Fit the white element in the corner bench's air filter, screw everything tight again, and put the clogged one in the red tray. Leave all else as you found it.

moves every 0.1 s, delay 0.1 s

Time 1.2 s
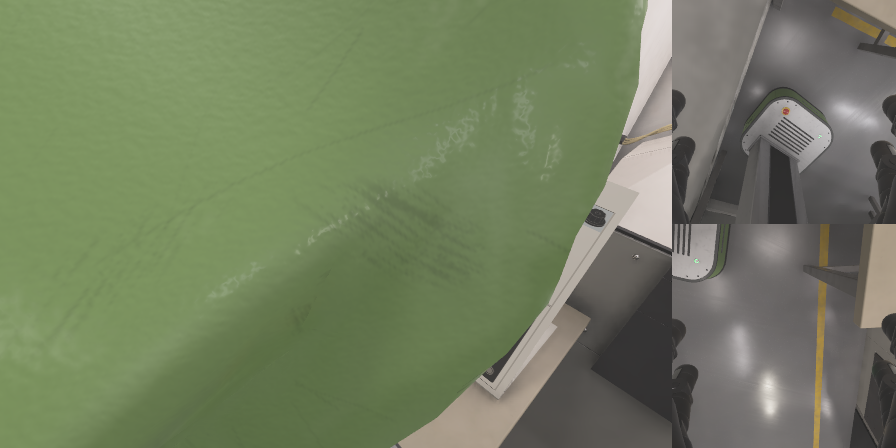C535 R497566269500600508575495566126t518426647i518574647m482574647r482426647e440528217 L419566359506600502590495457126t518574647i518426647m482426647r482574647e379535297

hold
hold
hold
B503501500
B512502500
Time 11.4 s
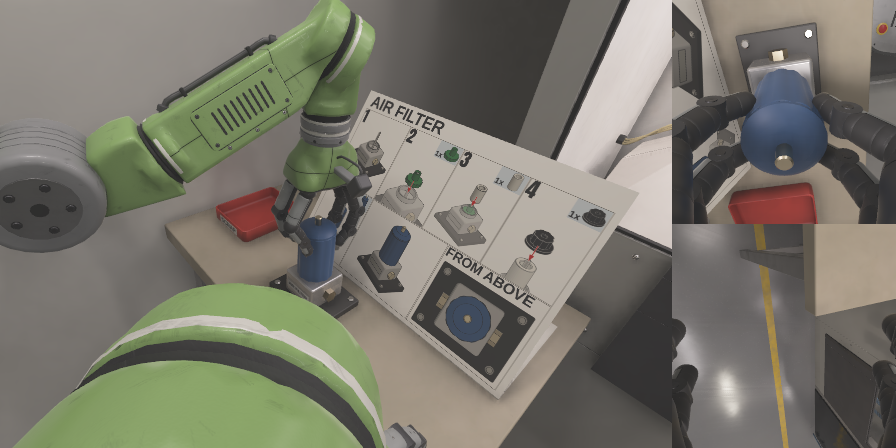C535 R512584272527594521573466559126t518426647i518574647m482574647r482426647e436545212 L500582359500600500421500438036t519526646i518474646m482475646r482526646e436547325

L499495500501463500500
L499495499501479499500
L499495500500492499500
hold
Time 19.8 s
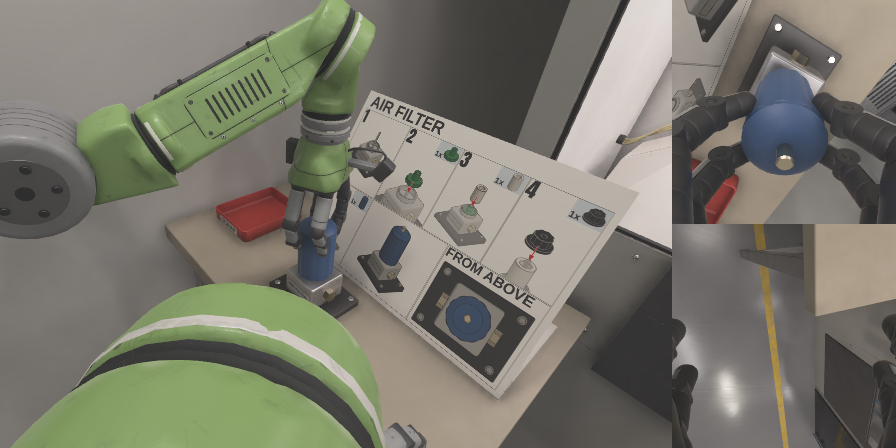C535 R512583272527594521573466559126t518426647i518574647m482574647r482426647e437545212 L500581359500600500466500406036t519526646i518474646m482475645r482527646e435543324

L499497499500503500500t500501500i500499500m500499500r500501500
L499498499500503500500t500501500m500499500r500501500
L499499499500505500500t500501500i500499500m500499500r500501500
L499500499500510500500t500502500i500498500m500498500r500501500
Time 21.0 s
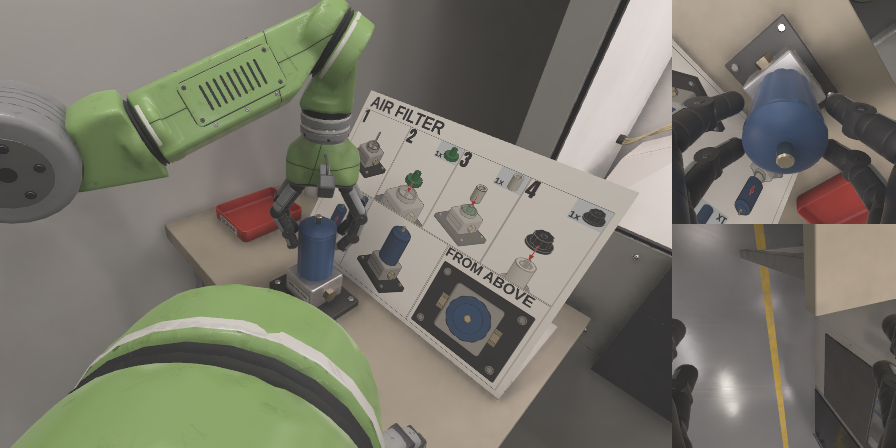C535 R512584272527594522573466559126t518426647i518574647m482574647r482426647e437545212 L500581359500600500400500507054t518535646i518465646m482464646r482535646e434538324

L499499500500559500500
L499499499500559500500
L499499499500560500500
L499499500501560500500
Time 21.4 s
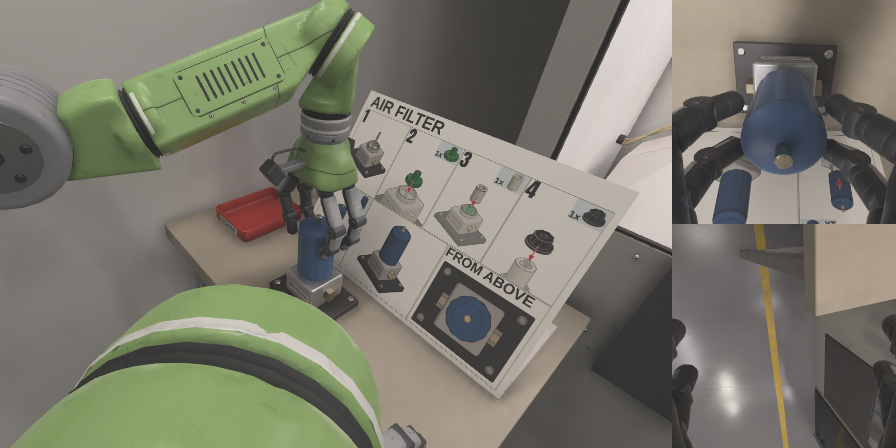C535 R512584272527594522573466559126t518426647i518574647m482574647r482426647e437545212 L500581359500600499440500580054t518535646i518465646m482464646r482535646e433535324

L499499500500560500500
L499500499500560500500
L499499499500560500500
L499499499500559500500
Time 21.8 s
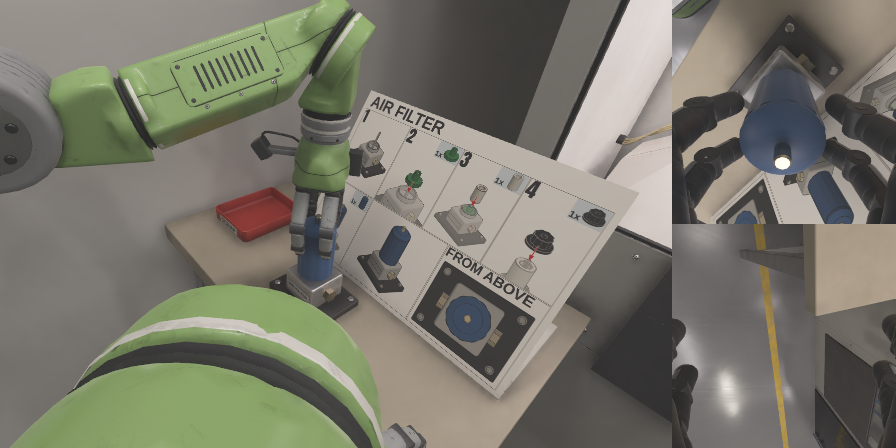C535 R512583272527594522573466559126t518426647i518574647m482574647r482426647e437545212 L500581359500600500524500597054t518535646i518465646m482464646r482535646e433531323

L499499499500560500500
L499500499500560500500
L499499500500560499500
Re501501500 L499499500500559499500e499487500
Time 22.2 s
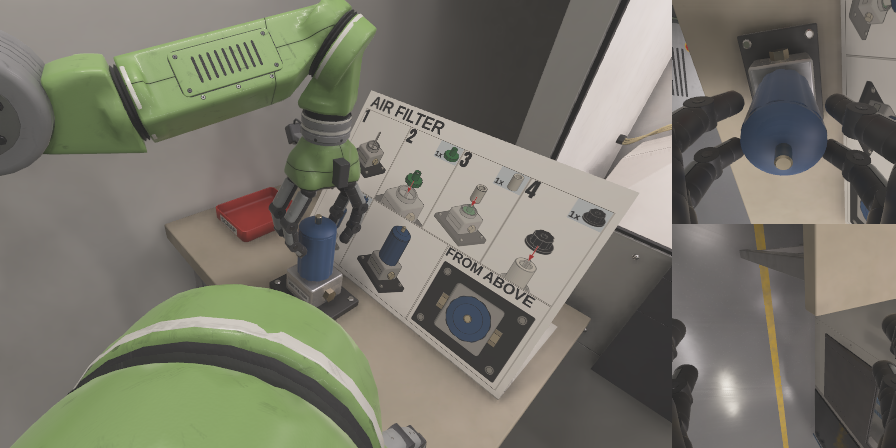C535 R512583272527594522573466559126t518426647i518574647m482574647r482426647e437545212 L500581359500600500590500543054t518535646i518465646m482464646r482535646e432527323

L499499499500559500500
L499499499500560500500e500496500
L499499500500560500500e500504500
Re500495500 L499499500500560500500e501504501
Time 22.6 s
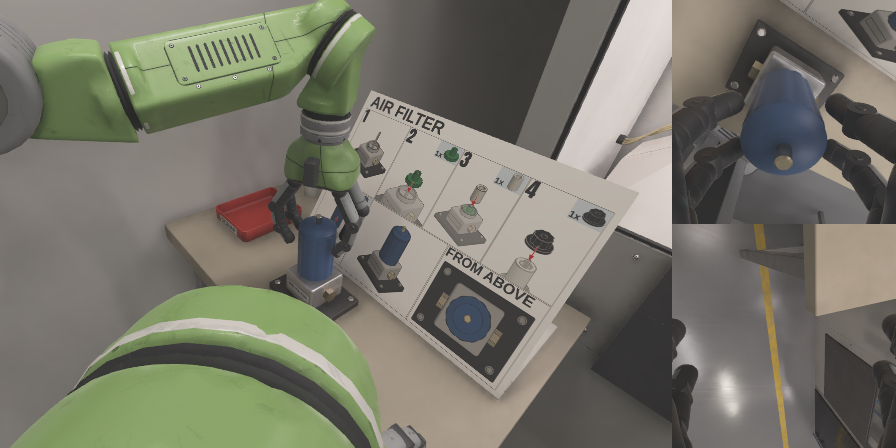C535 R512584272527594522573466559126t518426647i518574647m482574647r482426647e437546213 L500581359500600500591500459054t518535646i518465646m482464646r482535646e432523323

L500498500500560500500
L499499499500558499500e500498500
L498500499500549500500
L499499500500537500500
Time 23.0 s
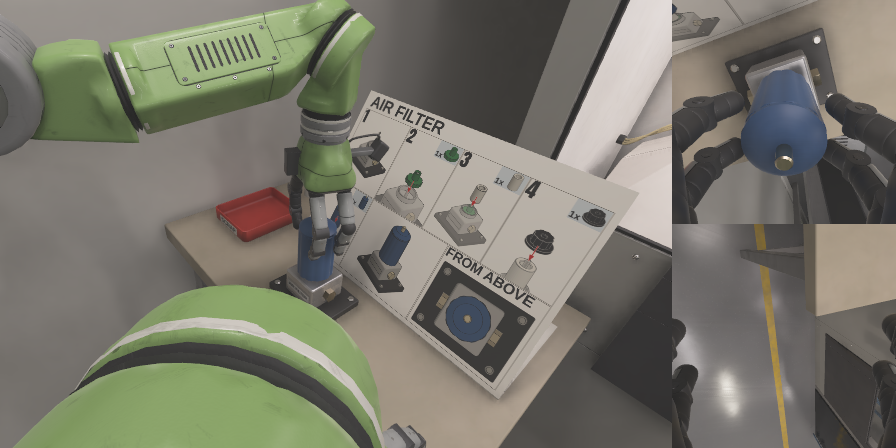C535 R512584272527594521573466559126t518426647i518574647m482574647r482426647e437545212 L500581359500600500529500404054t518535646i518465646m482464646r482535646e432523323

L500499500500521500500
hold
L499499499500501500500
hold
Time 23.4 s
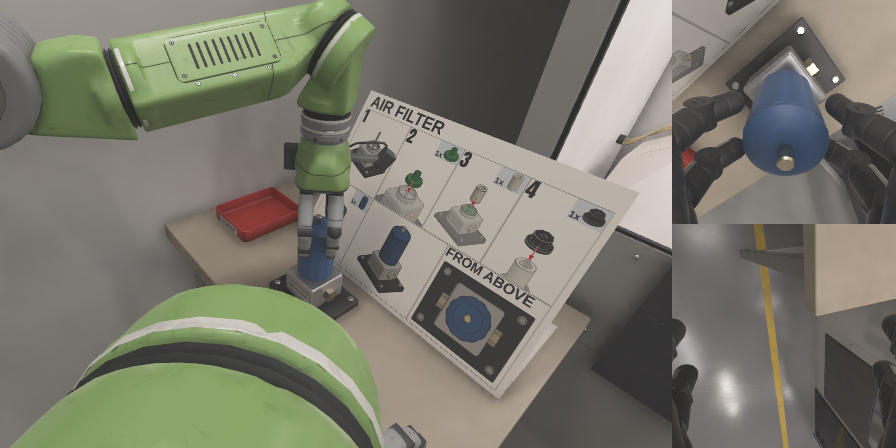C535 R512584272527594522573466559126t518426647i518574647m482574647r482426647e437545212 L500581359500600500503500400054t518535646i518465646m482464646r482535646e432522323

hold
L499500499500499500500t500498500i500502500m500502500r500497500
L499500499500497500500t500492500i500508500m500508500r500492500
L499499499500497500500t500489500i500511500m500511500r500488500
L499499500500497500500t500496500i500503500m500504500r500497500
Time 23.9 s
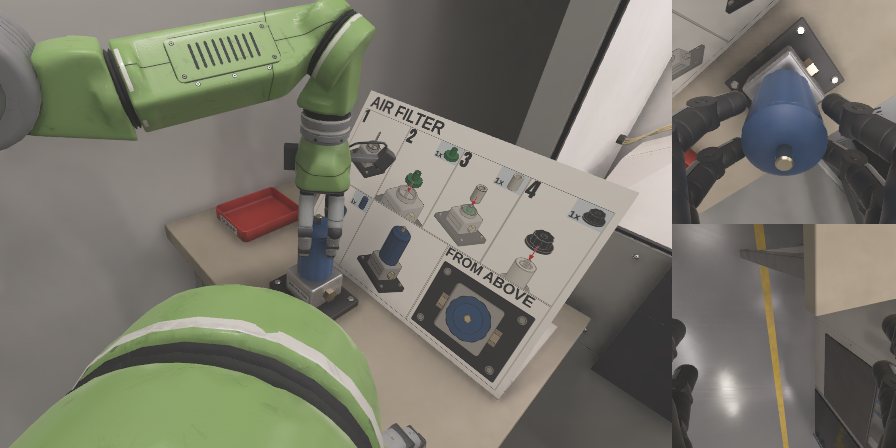C535 R512583272527594522573466559126t518426647i518574647m482574647r482426647e437545212 L500581359500600500506500400045t518530646i518469646m482468646r482531647e432522323

L499499500500496500500t500494499i500510498m500509499r500490498
L499499500500492500500t500486495i500523492m500521493r500477492
L499499500500484499500t500477491i500534486m500533487r500465485
L499499500500474499500r500467486
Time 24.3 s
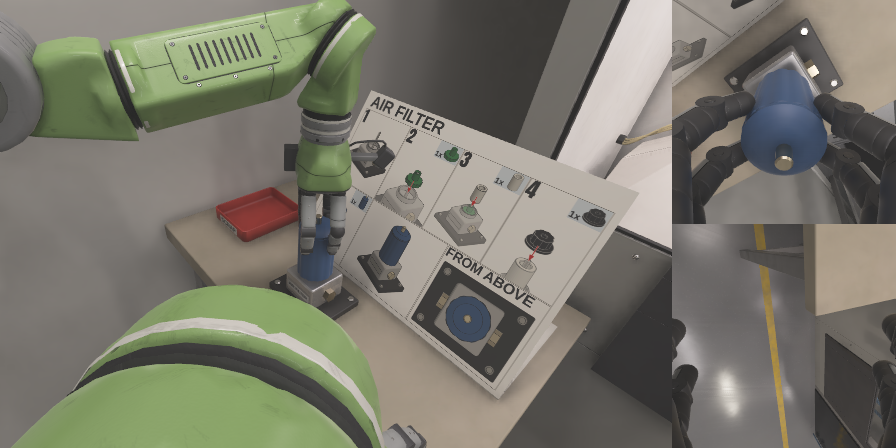C535 R512583272527594522573466559126t518426647i518574647m482574647r482426647e437545212 L500581359500600500515500401037t519526646i518473646m482474646r482527646e432523323

L499498500500460500500t500482494i500528490m500526491r500471489
L499498499500449500500t500485495i500523492m500521493r500475491
L499498499501445500500t500483494i500526490m500524491r500472489
L499498499500444500500t499480493i500530488m500528489r500469487
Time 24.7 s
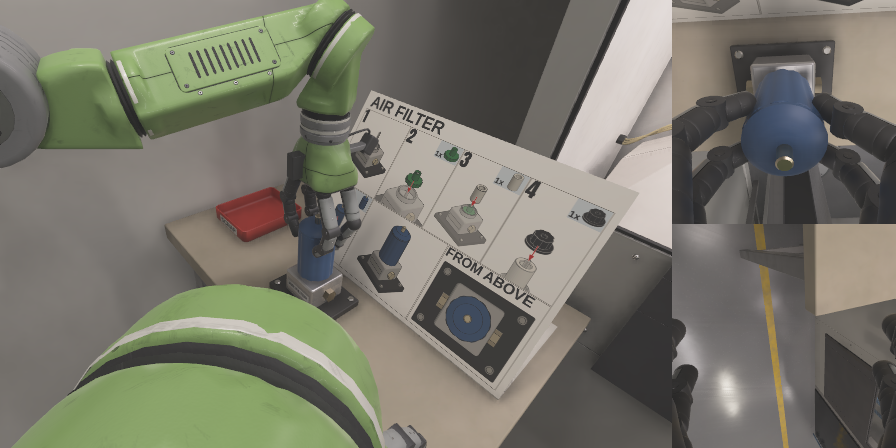C535 R512583272527594522573466559126t518426647i518574647m482574647r482426647e437545212 L500581359500600500570500428036t519526645i518474646m482474645r482527646e432526323

L499499500500444500500t499479492i500531487m500529488r500467486
L499498500500444500500
L499498499501444500500
L499498500501444500500
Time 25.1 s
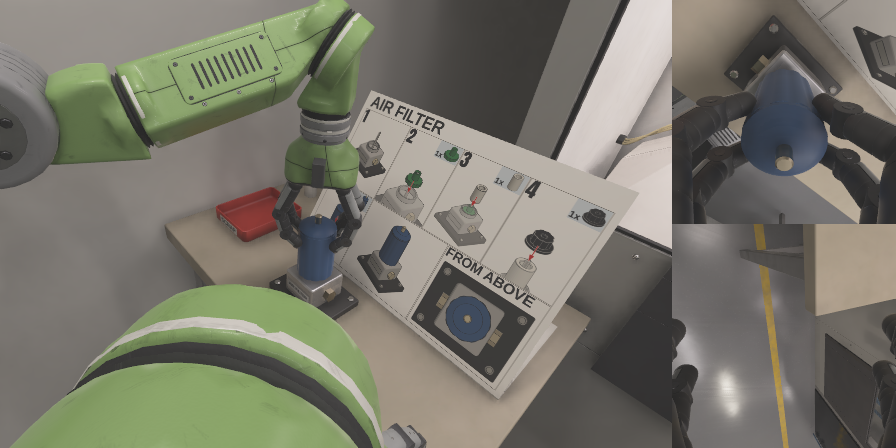C535 R512583272527594522573466559126t518426647i518574647m482574647r482426647e437545212 L500581359500600500600500502036t519525645i518474646m482474645r482527646e432530323

L499498500500444500500
L499498500500443500500
L499498500500444500500
L500498500500444500500
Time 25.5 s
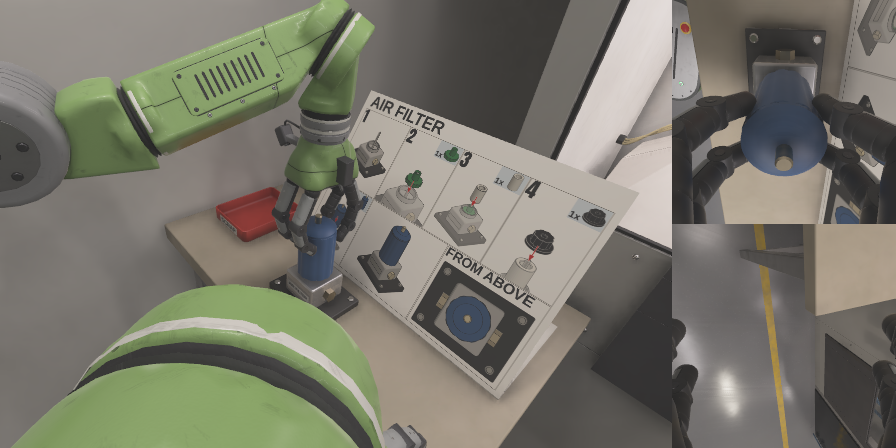C535 R512583272527594522573466559126t518426647i518574647m482574647r482426647e437545212 L500581359500600500566500575036t519525645i518474646m482474645r482526646e433534323

L499498500500444500500
L499498500501444500500
L500498500501444500500
L499498500500444500500
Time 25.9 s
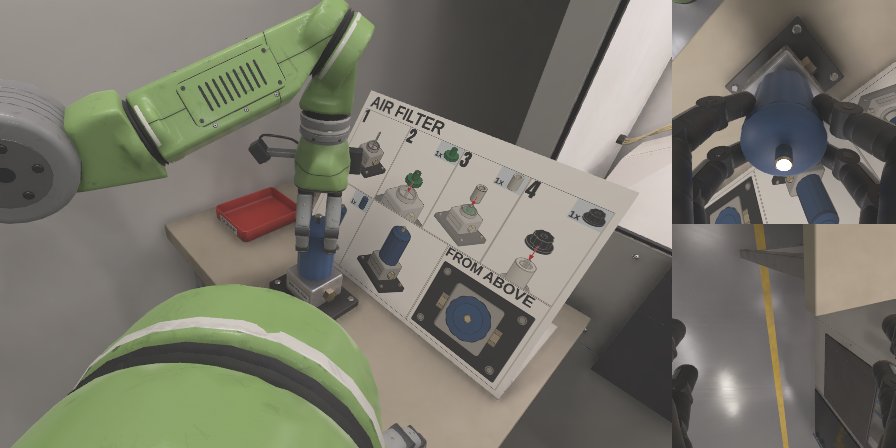C535 R512583272527594522573466559126t518426647i518574647m482574647r482426647e437545212 L500581359500600500491500600036t519525645i518474646m482474645r482526646e434538324

L499498500500444500500
L499498500500444500500e504504501
L499498500500444500500e502501501
L499498500500444500500e502499501
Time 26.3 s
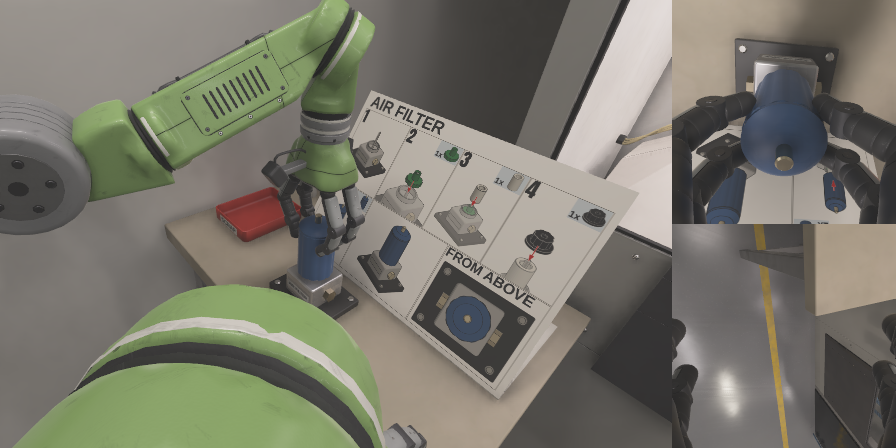C535 R512584272527594522573466559126t518426647i518574647m482574647r482426647e437545212 L500581359500600500421500562036t519525645i518474646m482474645r482526646e435541324

L499498500500444500500e502498500
L499497500500444500500e502497500
L499497500500443500500e502498500
L499497500500443500500e502498500
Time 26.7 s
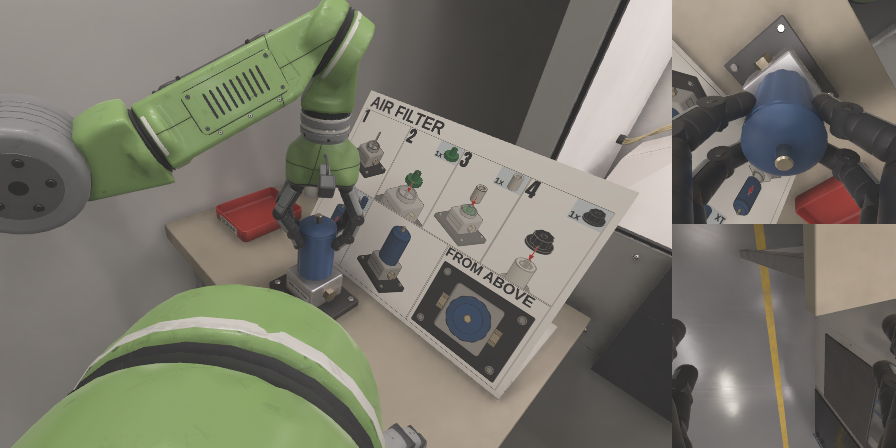C535 R512583272527594522573466559126t518426647i518574647m482574647r482426647e437545212 L500581359500600500401500484036t519525645i518474646m482474645r482526646e435541324

L499496500500444500500e502498500
L499496500500445500500e502500501
L499496500500452500500
L499495500500463500500
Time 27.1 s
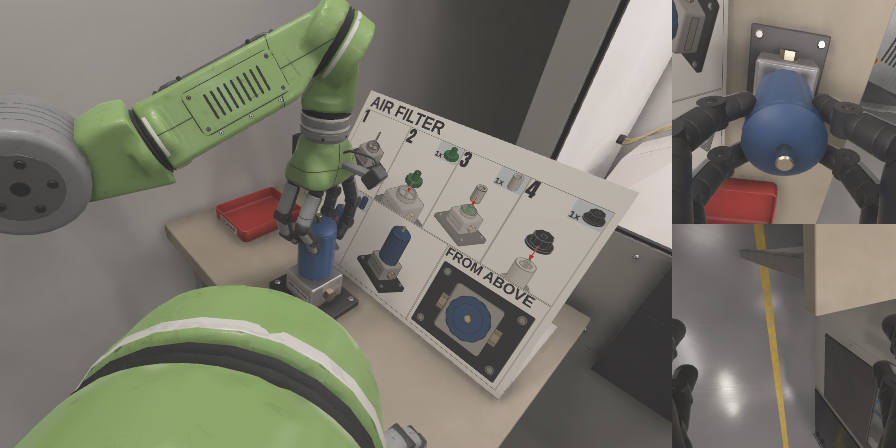C535 R512584272527594522573466559126t518426647i518574647m482574647r482426647e437545212 L500581359500600500443500418036t519525645i518474646m482474645r482526646e435541324

L499495500500479500500
hold
hold
L499496500t500484495i500524491m500523492r500475491
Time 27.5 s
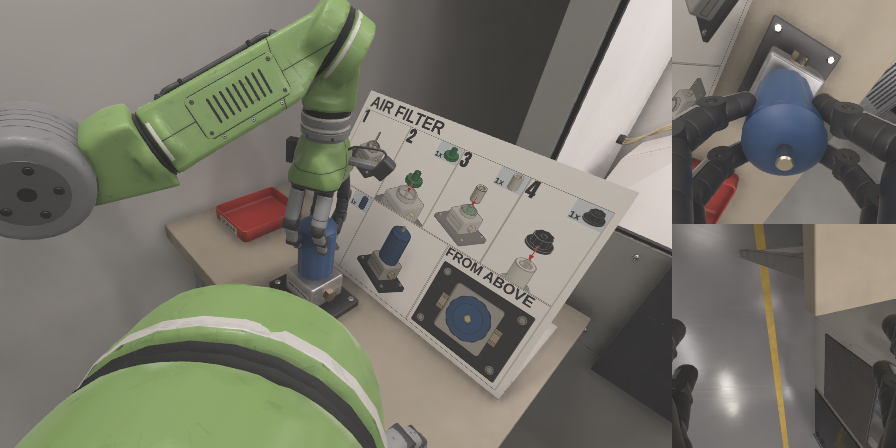C535 R512584272527594522573466559126t518426647i518574647m482574647r482426647e437545212 L500581359500600500466499406036t519525645i518474646m482474645r482526646e435543325

L499497500500502500500t500495499i500509498m500508498r500491498
L499497500500504500500t500501500i500499500m500499500r500501500
L499498499500504500500t500501500i500499500
L499499499500505500500t500501500i500498500m500498500r500501500
L499500499500509500500t500501500i500498500m500498500r500501500
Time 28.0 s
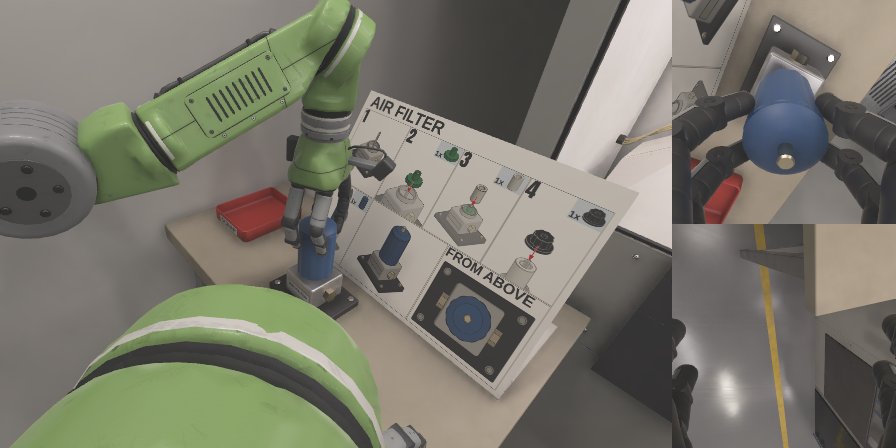C535 R512583272527594522573466559126t518426647i518574647m482574647r482426647e437545212 L500580359500600500463500407040t519528646i518472646m482473646r482529646e435543325

L499500499500522500500t500505500i500494500m500494500r500504500
L499500499500535500500t499507500m500493500r500505500
L499500499500545500500t499507500m500493500
L499500500500550500500t500503500m500497500
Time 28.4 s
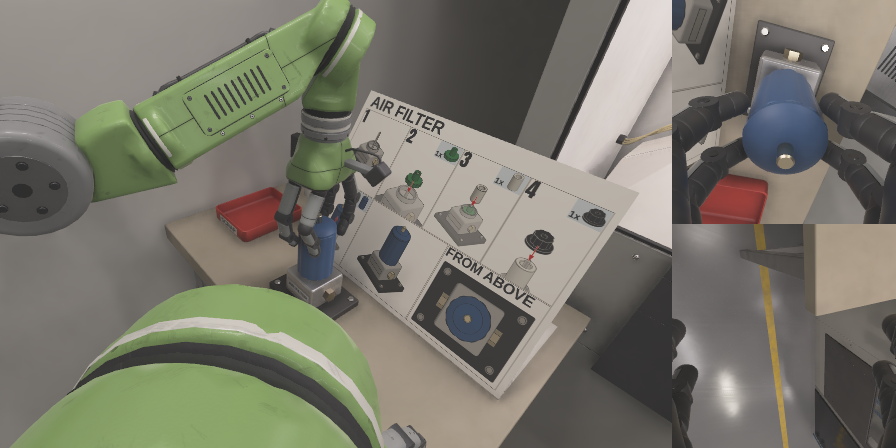C535 R512584272527594522573466559126t518426647i518574647m482574647r482426647e437545212 L500580359500600500437500423049t519532646i518468646m482468646r482533647e435541324

L498500500500553500500m500499501
L498500499500554500500
L499499499500554500500
L499499499500553500500
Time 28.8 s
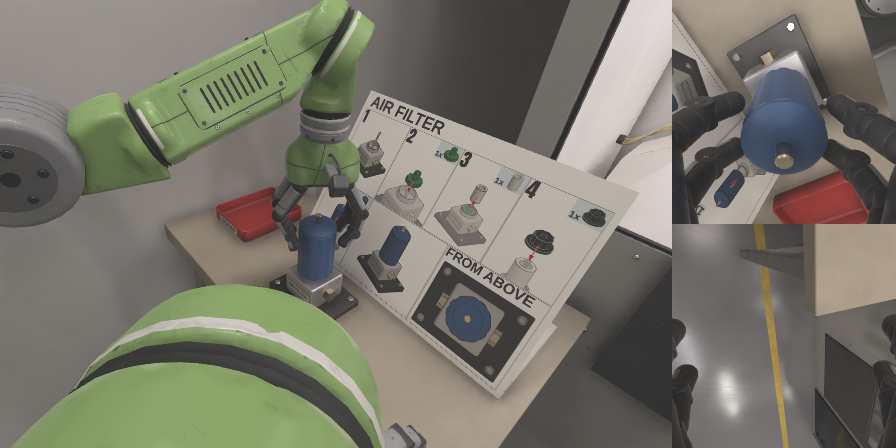C535 R512584272527594522573466559126t518426647i518574647m482574647r482426647e437545212 L500581359500600500401500487054t519536646i518466646m482465647r482535647e434539324

L499499499500553500500
L499499500500552500500
L499499499500546500500
L499499500500536500500
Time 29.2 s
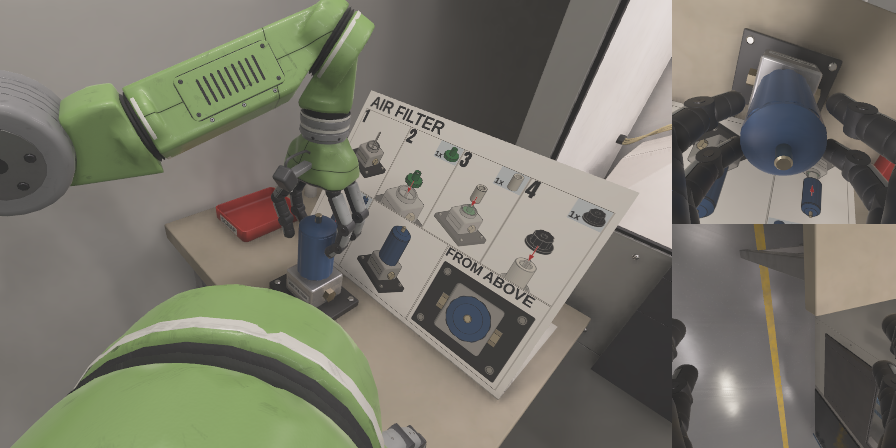C535 R512584272527594522573466559126t518426647i518574647m482574647r482426647e437545212 L500581359500600500420500560054t519535646i518466646m482465647r482535647e433536324

Re501501500 L499499499500521500500e500490500
hold
hold
hold
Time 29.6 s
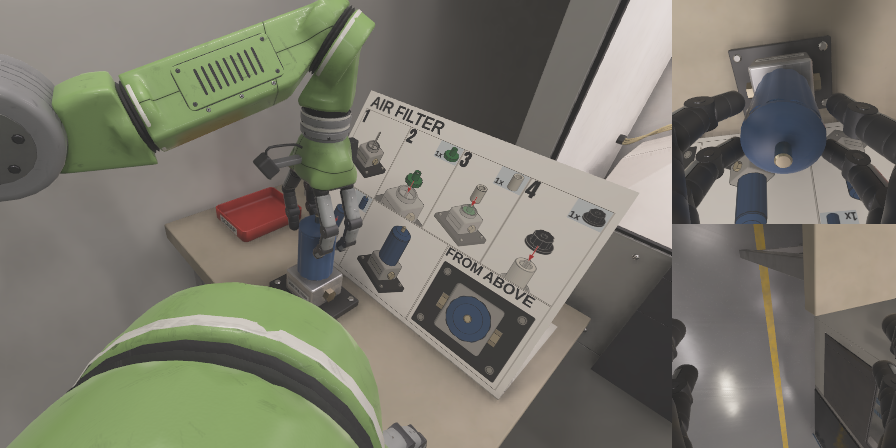C535 R512583272527594522573465559126t518426647i518574647m482574647r482426647e437545212 L500580359500600500445500584054t519535646i518466646m482465647r482535647e433532323

L499499500500499500500t500498501i500502501m500503500r500497500
L499499500500497500500t500492501i500508501m500509500r500492500
L499500499500495500500t500488500i500511500m500512500r500488500
L499500499500492500500t500497499i500505499m500505499r500495499
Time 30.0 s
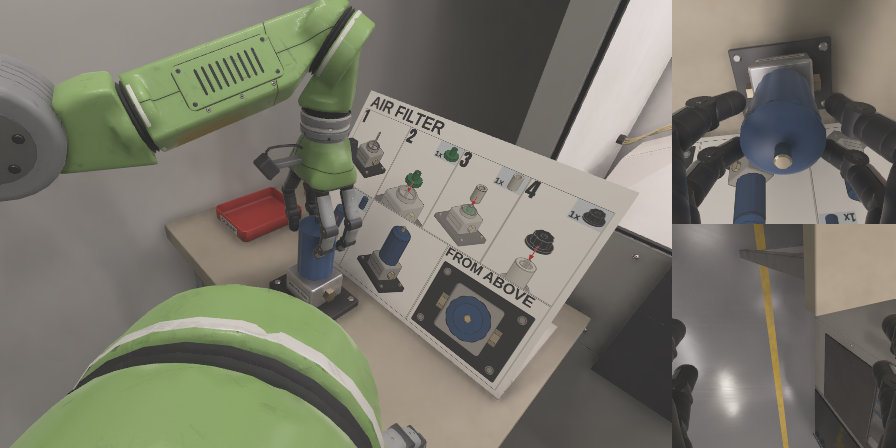C535 R512583272527594522573466559126t518426647i518574647m482574647r482426647e437545212 L500581359500600500444500583049t519533647i518468647m482468647r482533647e433533323

L499499500500484500500t500491497i500515496m500514496r500486496
L499499500500474500500t500483494i500526490m500526490r500474490
L499499500501460500500t500477492i500533486m500533486r500467486
L499498500501449500500t499479493
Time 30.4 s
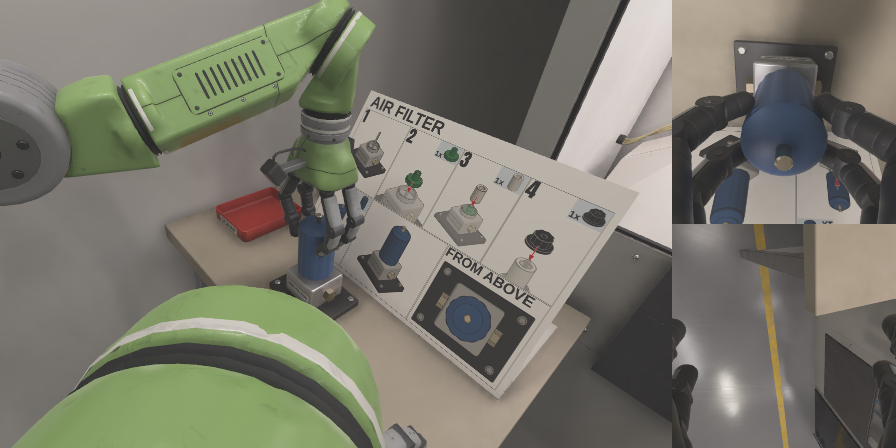C535 R512584272527594522573466559126t518426647i518574647m482574647r482426647e437545212 L500581359500600500426500567037t519526646i518473646m482474646r482527646e433534323

L499497500500444500500r500468487
L499497500500443499500i500532487
L499497500500443499500
L499496500500443500500
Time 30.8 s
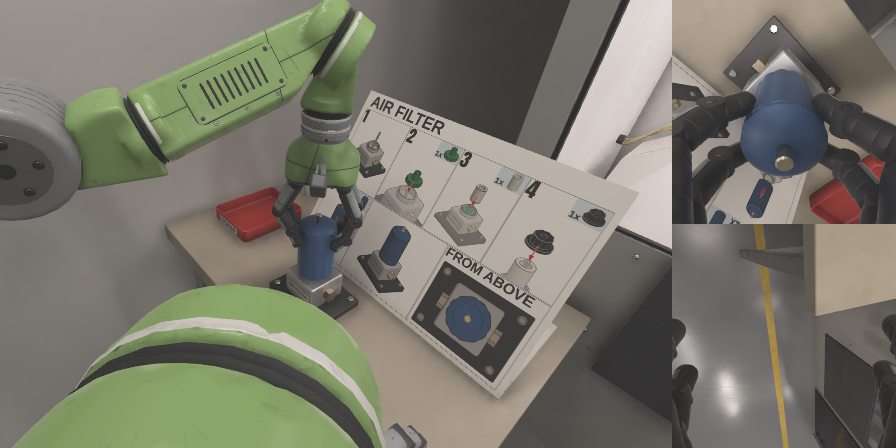C535 R512583272527594522573466559126t518426647i518574647m482574647r482426647e437545212 L500581359500600500400500496036t519525646i518474646m482475646r482526646e434538324

L499496500500442500500
L499496500501444500500
L499495500501452500500
L499495500501463500500
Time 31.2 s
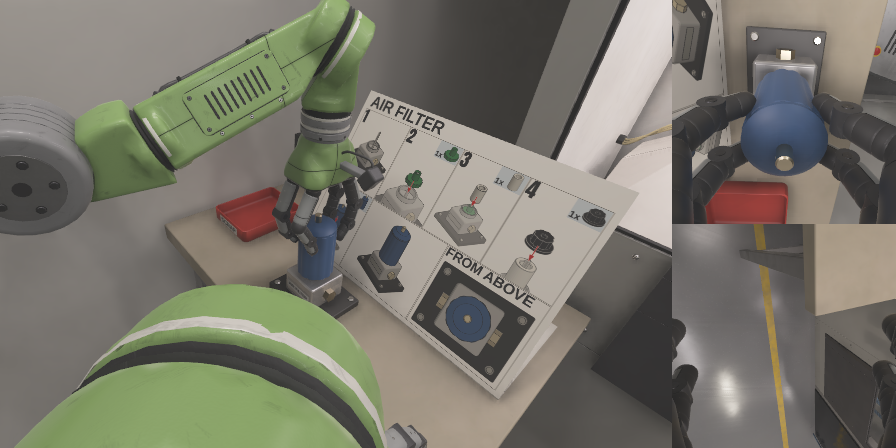C535 R512584272527594522573466559126t518426647i518574647m482574647r482426647e437545212 L500581359500600499436499423036t519525646i518474646m482475646r482526646e435542324

L499498499500479500500
hold
hold
hold
